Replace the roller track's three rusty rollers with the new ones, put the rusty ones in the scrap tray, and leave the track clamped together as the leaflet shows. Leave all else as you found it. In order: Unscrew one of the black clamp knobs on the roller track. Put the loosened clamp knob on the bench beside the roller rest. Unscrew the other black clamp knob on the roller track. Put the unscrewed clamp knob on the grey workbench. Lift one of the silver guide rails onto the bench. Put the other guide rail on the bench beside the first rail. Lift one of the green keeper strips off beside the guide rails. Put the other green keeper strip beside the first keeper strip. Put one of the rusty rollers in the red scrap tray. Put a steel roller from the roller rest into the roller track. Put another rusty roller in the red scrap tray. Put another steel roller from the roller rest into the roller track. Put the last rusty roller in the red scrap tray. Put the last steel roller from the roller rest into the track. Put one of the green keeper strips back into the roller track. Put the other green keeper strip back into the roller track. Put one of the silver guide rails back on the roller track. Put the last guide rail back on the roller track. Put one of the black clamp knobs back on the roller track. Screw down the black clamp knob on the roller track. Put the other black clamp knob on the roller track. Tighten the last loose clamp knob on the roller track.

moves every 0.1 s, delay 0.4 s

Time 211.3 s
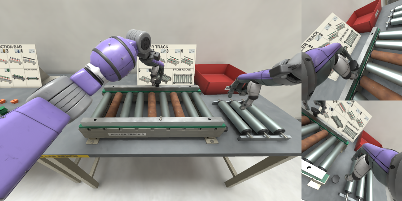C538 R582559326500600500498500600035t515512624i514581625m506544574r490540566e625527241 L509563371500600500439500421030t515484625i515422626m506457574r490460566e447539299 E500539

Lt500495500i500506500
Li500507500
Lt500495500i500507500
Lt500495500i500503500
Lt500496500i500502499
Lt500499500i500505499
Lt500496499i501509498m500500499
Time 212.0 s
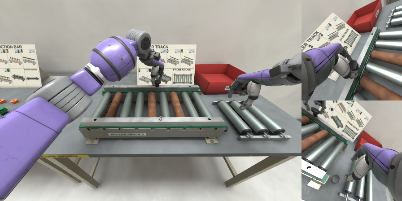C538 R582559326500600500498500600035t515512624i514581625m506544574r490540566e625527241 L508563371500600500439500421024t515480625i515427626m506457574r490460566e447539299 E500539

Lt501491498i502514498m500500497r500500497
Lt501489498i502516497
Lt501489498m500500497r500500497
Lm500500497r500500497
Lm500500497r500500497
Lm500500497
Lm500500497r500500497
L501500500
Lm500500497r500499497
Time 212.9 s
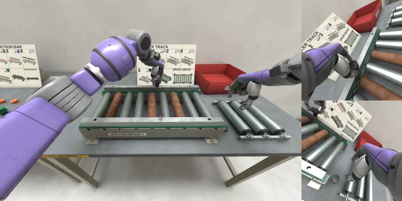C538 R582559326500600500498500600035t515512624i514581625m506544574r490540566e625527241 L509563371500600500439500421020t515478624i515429626m507457570r490460562e447539299 E500539

hold
L500500499
Lm500499498r500499499
hold
L500500500
hold
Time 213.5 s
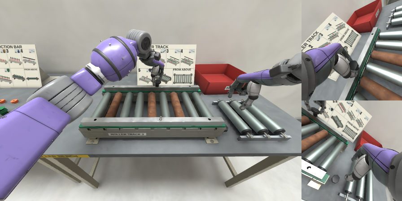C538 R582559326500600500498500600035t515512624i514581625m506544574r490540566e625527241 L509563371500600500439500421021t515478625i515429626m507457565r490459557e447539299 E500539

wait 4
L500500500500495500500
L500500500500483500500
L499500500500474500500
L500500500500471500500
L500500500500469500500
L500500500500469500500
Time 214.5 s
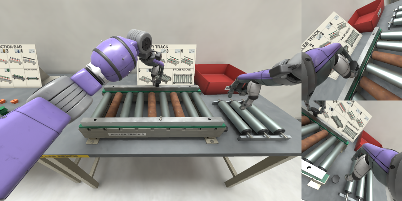C538 R582559326500600500498500600035t515512624i514581625m506544574r490540566e625527241 L509563371500600500445500417021t514479625i515430626m507456563r490458556e447539299 E500539

L500500500500469500500
L500500500500470500500
L500500500500469500500
L500500500500474500500
L500500500500487501500
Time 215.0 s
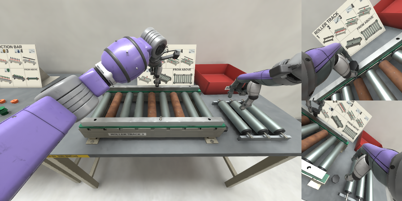C538 R582559326500600500498500600035t515512624i514581625m506544574r490540566e625527241 L508563371501600500497500400021t514479625i515430626m507456563r490458556e452538299 E500539

hold
L500500500
L500500500500500500500t503488498i501512497m500499499r499499499
hold
hold
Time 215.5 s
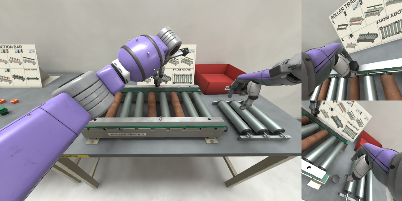C538 R582559326500600500498500600035t515512624i514581625m506544574r490540566e625527241 L508563371500600500538500407022t514480625i515431626m507456563r490458556e463535299 E500539

L500499500
Le498495500
hold
L500498500
L500500500
hold
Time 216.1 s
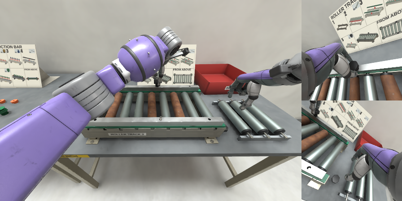C538 R582559326500600500498500600035t515512624i514581625m506544574r490540566e625527241 L508563371500600500538500407022t515480625i514431626m507455562r489457555e463535299 E500539

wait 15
Lt500493499i501508499
Lt500499500i500501500
Lt500501500i500499500
Lt500502500i500499500
Lt500502500i500498500
Lt500502500i500498500
Lt500505500i500492500m500501503r500501503
Lt501503500i501494500m500502507r501503506
Lt501501500m500502508r501502507
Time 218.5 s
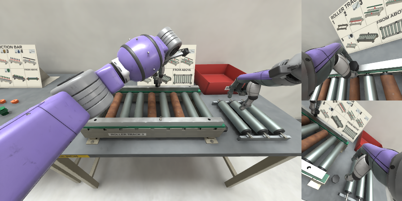C538 R582560326500600500498500600035t515512624i514581625m506544574r490540566e625527241 L508563371500600500538500407025t514482625i514429626m507455562r489457555e463534299 E500539

Lm500501507r501502506
Lm500500505r500500505
hold
Lm500500502
Lr500500501
hold
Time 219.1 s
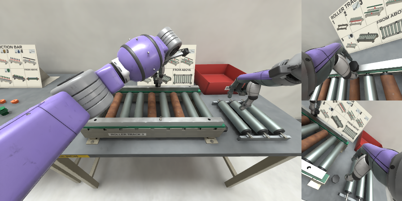C538 R582560326500600500498500600035t515512624i514581625m506544574r490540566e625527241 L508563371500600500538500407031t515485625i515422626m507457570r490459562e463534299 E500539

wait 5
L500500500500505500500
L500500500500517500500
L500501499500527500500
L500500499500530500500
L500500500500530500500
L500500500500530499500
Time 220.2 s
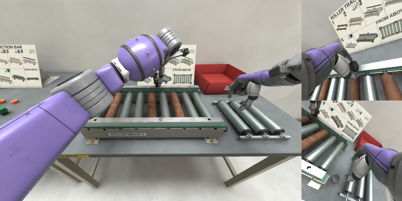C538 R582560326500600500498500600035t515512624i514581625m506544574r490540566e625527241 L508563371500600500535500406030t515485625i515422626m507457574r490460566e462535299 E500539

L500500500500530499500
L500500500500531500500
L500500500500530500500
L500500500500525499500
L500500500500514499500
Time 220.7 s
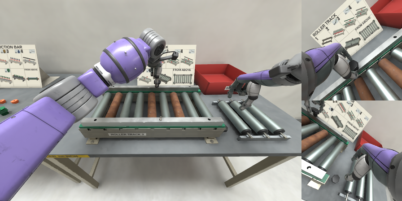C538 R582560326500600500498500600035t515512624i514581625m506544574r490540566e625527241 L508564371500600500481500402030t515485625i515422626m507457574r490460566e450539299 E500539

L500500500500504500500
L500500500
hold
hold
hold
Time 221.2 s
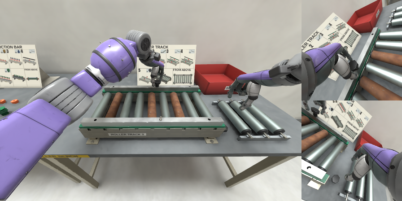C538 R582560326500600500498500600035t515512624i514581625m506544574r490540566e625527241 L509564371501600500439501421030t515485625i515422626m507457574r490460566e447540299 E500539

hold
Lt500495500i500506500
hold
Lt500495500i500507500
Lt500495499i500507499
Lt500495499i500502499
Lt500500499i500503499
Lt500496500i501508499
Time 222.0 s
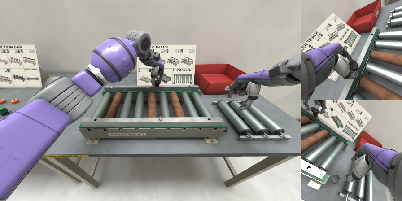C538 R582560326500600500498500600035t515512624i514581625m506544574r490540566e625527241 L509564371501600500439501421025t515481625i515426626m507457574r490460566e447540299 E500539

Lt500492499i501512498m500500497r500500497
Lt501488498i502515497
Lm500500497r500500497
Lm500500497r500500497
Lm500500497
Li501514497m500500497r500500497
Lm500500497r500500497
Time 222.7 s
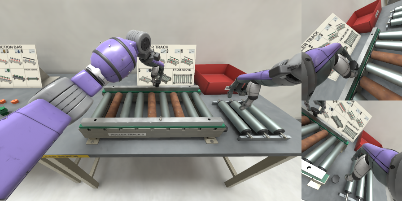C538 R582560326500600500498500600035t515512624i514581625m506544574r490540566e625527241 L509564371501600500439501421020t515478624i515429626m507457571r490460563e447540299 E500539

hold
Lm500500497r500499497
hold
hold
Lm500499498r500499499
hold
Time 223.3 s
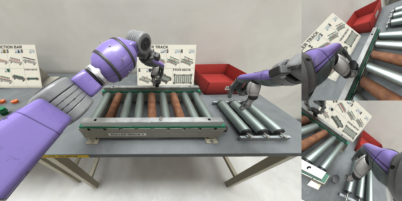C538 R582560326500600500498500600035t515512624i514581625m506544574r490540566e625527241 L509564371501600500439501421020t515478624i515429626m507457566r490459559e447540299 E500539

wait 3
L500500500
hold
hold
L500500500500495500500
L500500500500483500500
L500500500500474500500
L500500500500470500500
L500500500500469500500
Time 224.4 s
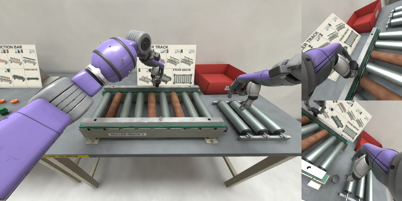C538 R582560326500600500498500600035t515512624i514581625m506544574r490540566e625527241 L509564371501600500439501421021t515478624i515429626m507456563r490458556e447540299 E500539

L500500500500470500500
L500500500500470500500
L500500500500469500500
L500500500499470501500
L500500500500474501500
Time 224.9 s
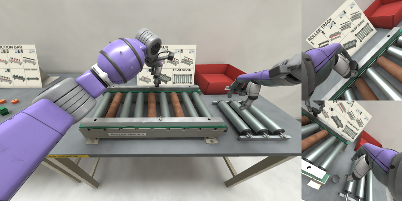C538 R582560326500600500498500600035t515512624i514581625m506544574r490540566e625527241 L509564371501600500480501402021t515478624i515429626m507456563r490458556e450540299 E500539

L500500500500487500500
L500500500500496500500
hold
hold
hold
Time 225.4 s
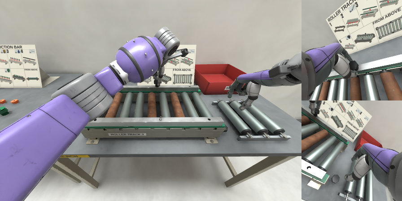C538 R582560326500600500498500600035t515512624i514581625m506544574r490540566e625527241 L509564371500600500535500406021t515479624i515430626m507456563r490458556e462536299 E500539

hold
L500499500
Le498496501
L500498500
hold
R500500500 L500500500
hold
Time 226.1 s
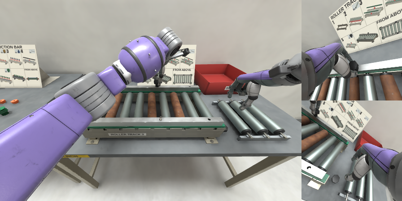C538 R582560326500600500498500600035t515512624i514581625m506544574r490540566e625527241 L509564371500600500538500407021t515479624i515430626m507456563r490458556e464536299 E500539

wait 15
Lt501493499i501507499
Lt500499500i500501500
Lt500501500i500499500
Lt500502500i500499500
Lt500502500i500498500
Lt500503500i500497500
Lt500505500i500494500m500501504r500501503
Lt500503500m500500506r500501505
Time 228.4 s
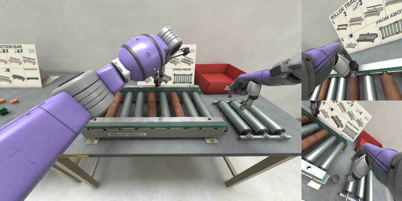C538 R582559326500600500498500600035t515512624i514581625m506544574r490540566e625527241 L509563371500600500538500407024t515480625i515428626m507456563r490458556e463535299 E500539

Lm500499507r500502507
Lm500500506r500501506
Lm500500505r500501505
hold
Lm499500502
hold
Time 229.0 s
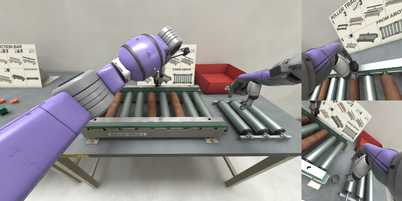C538 R582559326500600500498500600035t515512624i514581625m506544574r490540566e625527241 L509563371500600500538500407031t514485624i515422626m507456569r490460562e463534299 E500539

hold
Lm500500501
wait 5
R500499500e500503501 L500499500e500501501
hold
Re500509503 Le500505502
R500499500e500512504 L500498500e500507503
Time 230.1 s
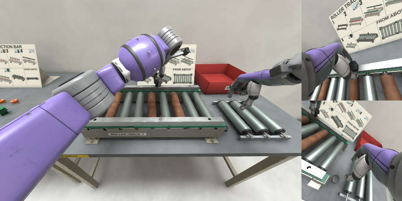C538 R582559326500600500498500600035t515512624i514581625m506544574r490540566e625527241 L509563371500600500538500407031t514485624i515422626m506456574r490460566e463534299 E500539

Re499514505 Lt500499500e501509503
Re499514505 Le501507503
Re499514506 Le501508503
Re499515506 L500500500e501509503
Re499514506 Le502508503
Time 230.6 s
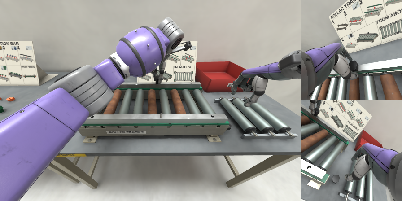C539 R584551321500600500501500600035t515512624i514581625m506544574r490540566e625523236 L512555368500600500536500407031t514485624i515422626m506456574r490460566e465529298 E500539

R500500500e499513506 Le502508503
Re499511506 L500500500
R500501500 L500501500
Re500505503 L500501500
hold
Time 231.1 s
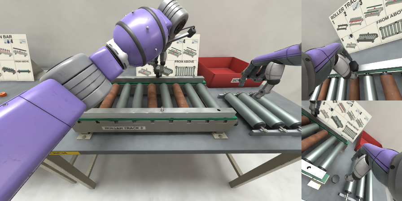C538 R582542320500600500500500600035t515512624i514581625m506544574r490540566e623521239 L509545366500600500536500407030t515484625i515422626m506456574r490460566e464524298 E500539

hold
hold
R500501500
L500502500
R500502501e500494497 Le499498499
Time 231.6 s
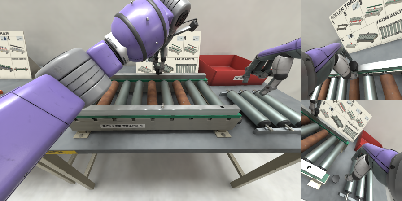C539 R581540319500600500500500600035t515512624i514581625m506544574r490540566e622524240 L509544366500600500536500407030t515484625i515422626m506456574r490460566e463525298 E500539

Re501489495 Le499495498
Re501487494 Le499494497
Re501487494 Le499493497
Re501486493 Le498492497
Re501486494 Le499492497
R500500499e501486494 Le499492496
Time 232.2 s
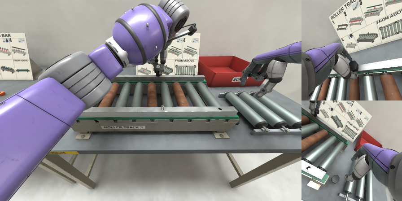C539 R582543319500600500499500600035t515512624i514581625m506544574r490540566e624524239 L509547365500600500537500407030t515484625i515422626m506456574r490460566e464526296 E500539

Re501485494 Le499491496
R500500500e501487496 Le499493497
Re500489497 L499500500e499494498
R500499500
Re500495499 L500498500e500496499
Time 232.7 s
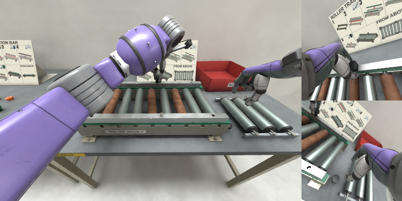C539 R584550321500600500501500600035t515512624i514581625m506544574r490540566e625523237 L512554368500600500535500407030t515484625i515422626m506456574r490460566e465529298 E500539

hold
hold
L500501500
hold
hold
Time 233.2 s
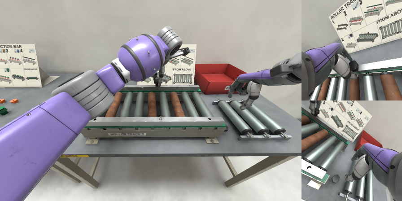C538 R582559326500600500498500600035t515512624i514581625m506544574r490540566e625527241 L509562371500600500538500407030t515484625i515422626m506456574r490460566e463535299 E500539

R500500500
L500500499 B501500500
L500500497 B503500500
L500500495 B505500500
L501500493 B507500501
L501500491 B509500501
L500500490 B511500500
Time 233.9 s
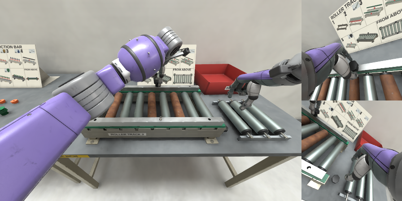C538 R582559326500600500498500600035t515512624i514581625m506544574r490540566e625527241 L509563371500600500538500407030t515484625i515422626m506456574r490460566e463535299 E500539

L501500489 B512500500
L501501487 B513500501
L501500486 B514500501
L500500485 B515500501
L500500484 B516500501
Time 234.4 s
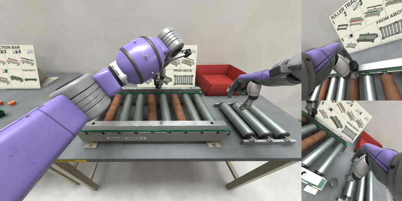C539 R579561324500600500499500600035t515512624i514581625m506544574r490540566e622529239 L506565364500600501537500407030t515484625i515422626m506456574r490460566e458538297 E500539

L501500484 B516500501
L502500484 B516500501
L501500485 B515500501
L500500485 B515500500
L500500486e495501500 B514500500
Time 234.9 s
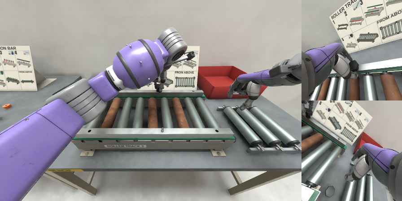C538 R582558327500600500498500600035t515512624i514581625m506544574r490540566e625526242 L509562359500600501538500407030t515484625i515422626m506456574r490460566e457539300 E500539

L501500487 B513500501
L501500488500501500500 B512500501
L501500489 B511500501
L500500491 B509500500
L500500493e498498501 B507500500
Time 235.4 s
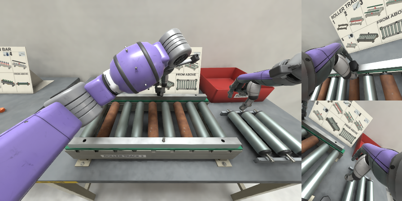C538 R581558327500600500498500600035t515512624i514581625m506544574r490540566e625526242 L509562350500600501538500408030t515484625i515422626m506456574r490460566e453541299 E500539

L501499494 B505500500
L500499497 B503500500
hold
L500500499
hold
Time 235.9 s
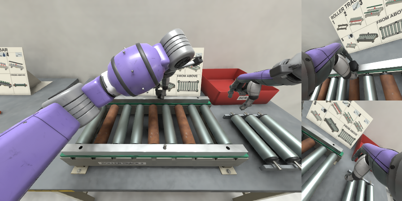C539 R580558325500600500499500600035t515512624i514581625m506544574r490540566e623526240 L509562345500600501536501407030t515484625i515422626m506456574r490460566e451542299 E500539

hold
hold
Lt500495500i500506500
hold
Lt500495500i500506500
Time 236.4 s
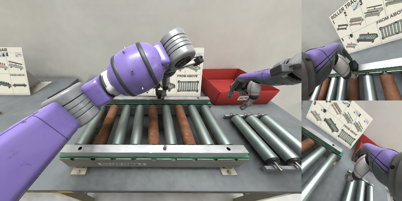C539 R580558325500600500499500600035t515512624i514581625m506544574r490540566e623526240 L509561344500600501536500407030t515484625i515422626m506456574r490460566e451541300 E500539

Lt500496500i500507500
Lt500496500i500502500
Lt501500500i500503500
Lt501496499i501507498m500500499
Lt501491498i501512497m500500497r500500498
Lt501488498i502514497r500500497
Lm500500497
Lt501489498m500500497r500500497
Li501513497m500500497r500500497
Lm500500497
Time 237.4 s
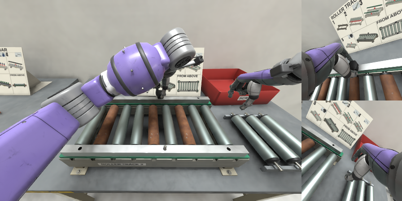C539 R580558325500600500499500600035t515512624i514581625m506544574r490540566e623526240 L509561344500600501536500407021t515479624i515429626m506456573r490460565e451541300 E500539

Lm500500497r500500497
hold
Lm500500497r500499497
hold
Lm500500497
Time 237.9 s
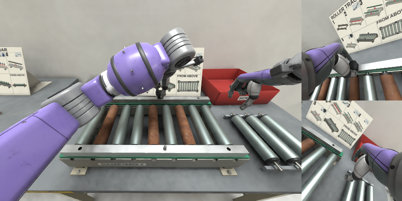C539 R580558325500600500499500600035t515512624i514581625m506544574r490540566e623526240 L509561344500600501536500407020t515478624i515429626m506456569r490460561e451541300 E500539

Lm500499498r500499499
hold
hold
Lr500499499
hold
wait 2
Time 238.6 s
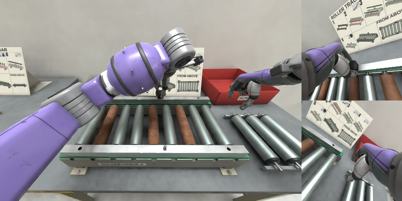C539 R580558325500600500499500600035t515512624i514581625m506544574r490540566e623526240 L509561344500600501536500407021t515478624i515429626m506455563r490458556e451541299 E500539

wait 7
L500500500500497500500
L500500500500491500500
L500500499500486500500
L500500499500485500500
L500499500500485500500
L500499500500484500500
L500499500500485500500
L500499500500485500500
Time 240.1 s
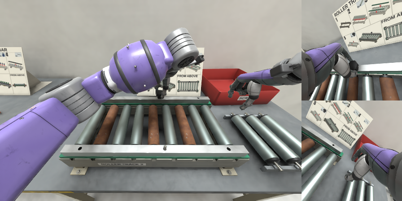C539 R580558325500600500499500600035t515512624i514581625m506544574r490540566e623526240 L509561344500600501547500412021t515478624i515429625m506455563r490457556e452536300 E500539

L500499500500485500500
L500499500500484500500
L500500500500485500500
L500500500500485500500
L500499500500485500500
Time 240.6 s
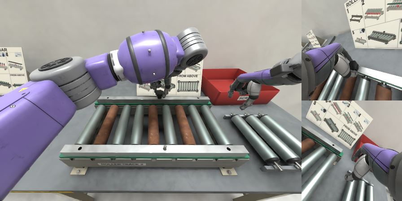C539 R580558325500600500499500600035t515512624i514581625m506544574r490540566e623526240 L509561344500600501570500429021t515478624i515429625m506455563r490457556e457525300 E500539

L500499500499485500500
L500500500500485500500
L500499500500488500500
L500499500500494500500
hold
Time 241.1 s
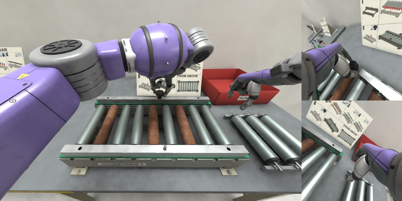C539 R580558325500600500499500600035t515512624i514581625m506544574r490540566e623526240 L509561344500600501588500452021t514478624i515429625m506455563r490457556e464517298 E500539

hold
L500500500t502493499i501507499
Lt500499500i500501500
Lt500501500i500499500
Lt500502500i500499500
Lt500502500i500498500
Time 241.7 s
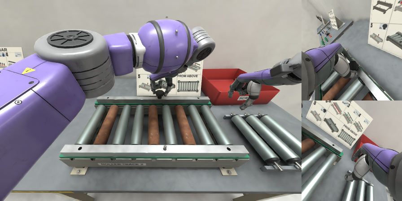C539 R580558325500600500499500600035t515512624i514581625m506544574r490540566e623526240 L509561344500600501595500467022t514479624i515429626m506455563r490457556e469514297 E500539

Lt500503500i500497500
Lt500503500i500496500
Lm500501504r500501503
Lt501501500m500500506r500502506
Lt501500500m500500506r500503507
Lm500500506r500501506
Lm500501505r500500504
Lm500501504r500500503
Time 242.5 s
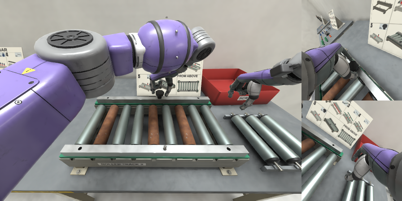C539 R580558325500600500499500600035t515512624i514581625m506544574r490540566e623526240 L509561344500600501595500467029t514483624i515424626m506456565r490458557e469514297 E500539

Lr500500502
hold
hold
hold
L500500500500505500500
L500500500500515500500
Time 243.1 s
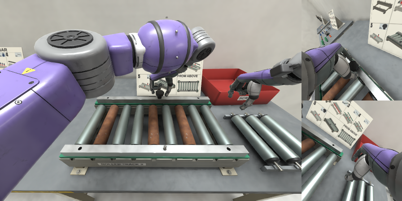C539 R580558325500600500499500600035t515512624i514581625m506544574r490540566e623526240 L509561344500600501595500467028t515483624i515423626m506457574r490460566e469515297 E500539

L500500500500522500500
L500500500500525500500
L500500500500527500500
L500500500500529500500
L500500500500530500500
L499500500500531500500
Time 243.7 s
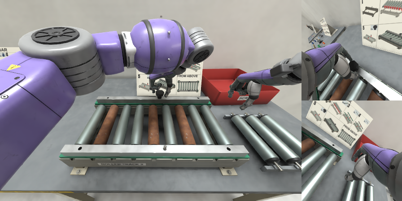C539 R580558325500600500499500600035t515512624i514581625m506544574r490540566e623526240 L509561344500600501584500446028t515483624i515423626m506457574r490460566e464513298 E500539

L500500500500530500500
L500500500500531500500
L500500499500530500500
L499500500500530499500
L499500500500530499500
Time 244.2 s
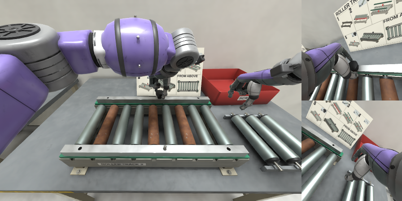C539 R580558325500600500499500600035t515512624i514581625m506544574r490540566e623526240 L509561344500600501542501409028t515483624i515423626m506457574r490460566e449512298 E500539

L499500500500531500500
L500500500499530500500
L500500500499530500500
L500500500500530500500
L500500500500530500500
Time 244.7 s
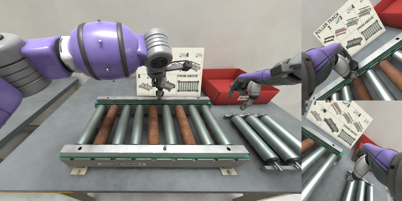C539 R580558325500600500499500600035t515512624i514581625m506544574r490540566e623526240 L509561344500600501485501401028t515483624i515423626m506457574r490460566e433515297 E500539

L500500501500531500500
L500500501500530500500
L500501500500530500500
L500500500500530500500
L500500501500531500500
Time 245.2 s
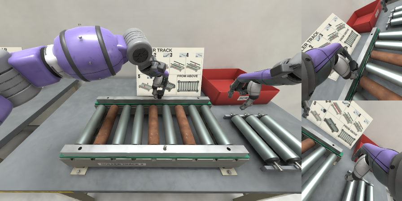C539 R580558325500600500499500600035t515512624i514581625m506544574r490540566e623526240 L509561344500600501433500426028t515483624i515423626m506457574r490460566e424521295 E500539

L500501501501531500500
L500501500501531500500
L500500500500528500500
L500500500500527500500
L500500500500525501500
